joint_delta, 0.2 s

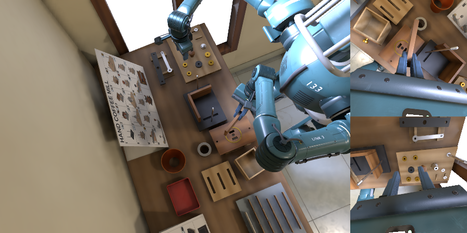R joints 81 70 -71 111 -89 101 -147, 410 -335 193, 0 0 -100, 14 -99 0, 44. L joints 111 -2 -103 122 -94 94 -29, 311 -1 175, 43 25 -87, 48 -88 -1, 9. Torso joints 384. Base. Camera 576 260 1241, -3 -31 -95, -93 37 -9

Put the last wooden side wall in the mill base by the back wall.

L495462506494472484456491 B500500500
